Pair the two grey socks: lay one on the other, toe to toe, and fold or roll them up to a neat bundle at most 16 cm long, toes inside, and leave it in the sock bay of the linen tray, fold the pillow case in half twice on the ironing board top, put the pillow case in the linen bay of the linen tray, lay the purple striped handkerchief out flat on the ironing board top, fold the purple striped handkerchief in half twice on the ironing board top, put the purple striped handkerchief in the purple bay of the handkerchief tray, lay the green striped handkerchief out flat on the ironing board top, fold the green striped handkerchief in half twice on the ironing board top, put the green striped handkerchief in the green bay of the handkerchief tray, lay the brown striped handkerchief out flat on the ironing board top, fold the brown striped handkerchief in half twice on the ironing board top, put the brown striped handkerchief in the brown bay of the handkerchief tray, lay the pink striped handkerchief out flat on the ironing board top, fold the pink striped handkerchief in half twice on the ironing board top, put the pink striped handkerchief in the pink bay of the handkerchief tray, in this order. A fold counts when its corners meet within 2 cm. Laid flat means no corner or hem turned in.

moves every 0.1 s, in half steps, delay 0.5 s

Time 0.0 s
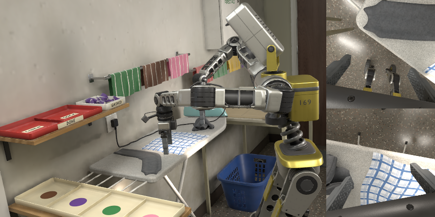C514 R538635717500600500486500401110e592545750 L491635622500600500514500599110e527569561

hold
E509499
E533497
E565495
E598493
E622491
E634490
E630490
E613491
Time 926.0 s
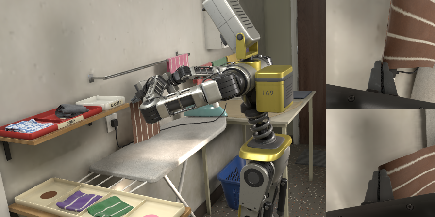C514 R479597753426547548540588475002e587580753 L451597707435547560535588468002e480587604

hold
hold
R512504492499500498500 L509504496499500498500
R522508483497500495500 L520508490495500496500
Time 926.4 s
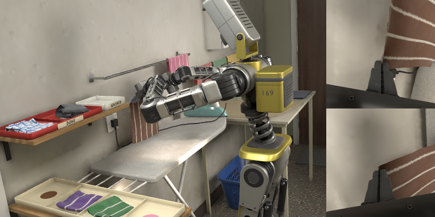C514 R479597753426547548540588475002e587580753 L451597707435547560535588468002e480587604

R532512479495500492500 L530514483493500493500e498494494
R538516478493498490500 L536518482493500493500
R544522476495500492500 L538524478494500494500
R543526475496500493500 L541528476494500494500
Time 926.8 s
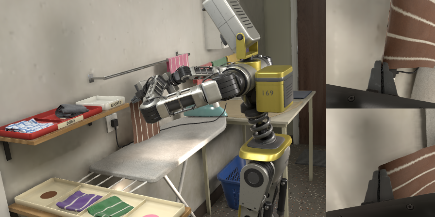C514 R480597753426547548540588475002e587581754 L451598706435547560535588468002e480587603

R540528474496500493500 L540526474494500494500
R540530474495500492500 L540528474494500494500
R537532476496500493500 L537530476494500494500
R535534477497500495500 L534532478497500495500
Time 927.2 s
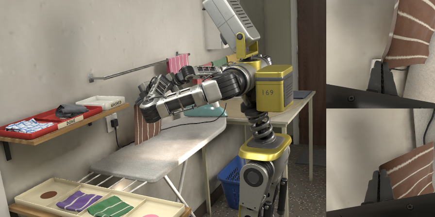C514 R487600748428553545545585472002e591581755 L458601703438553557539585464002e480587601

R536538479497500495500 L534536478497500495500
R535540480497500495500 L534536478495500496500
R533540481497500495500 L534538478495500496500
R532540479497500495500 L532538479498500497500
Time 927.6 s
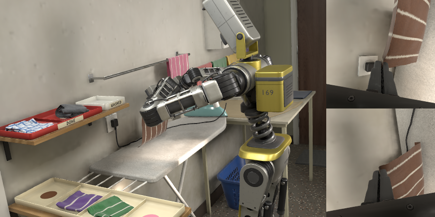C514 R497607742431558544549581469002e596583756 L467607697440558555542581461002e481590599

R532538479498500497500 L529536479498500497500
R533536481500500496500 L529536479495500496500
R533536481498500497500 L531538482
R530538480498500497500 L530540483
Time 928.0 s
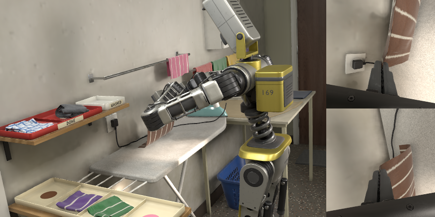C514 R504615737433561542552579467002e601586756 L475615692442562553545579458002e482594596

R530540480 L529540482499500498500
R530540480499500498500 L526538478498500497500
R530538480498500497500e511510498 L529536479e507512488
R527538480 L529536479
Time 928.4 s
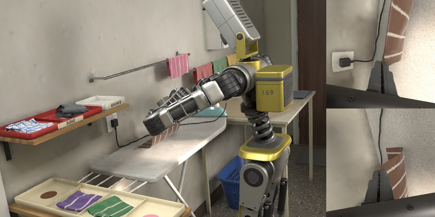C514 R512623733435564541554577466002e605589755 L482623688444564552547577456002e484599594

R527538483499500498500 L531538482499500498500
R529538482499500498500 L532540484496500498500
R530538480499500498500 L534540483
R530538480 L532540484
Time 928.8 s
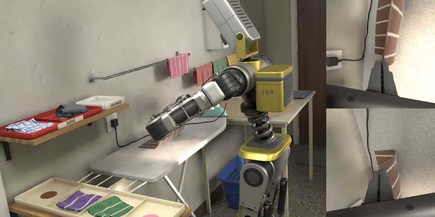C514 R518632728436565541555576465002e608593754 L488632683445566551548576456002e486603591

R529536482 L532538484
R529536482 L533536481
R530534480 L534534478
R532532479 L534532478
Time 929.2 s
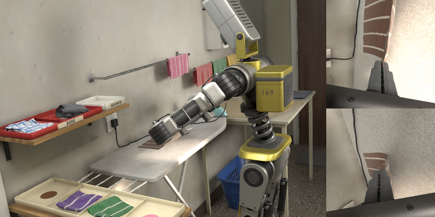C514 R525641724437566540556575465002e611596753 L495640679445567550549574454002e489608590

R527524483 L524522482
R518516488 L518514488
R508508495
L503502498
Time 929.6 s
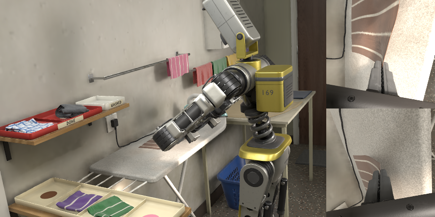C514 R531649720437567540556575465002e614600751 L503649675445567550549574454002e492613588

hold
hold
R506500501 L498500494502498499500
R510500501499502498515 L498500489502498499510
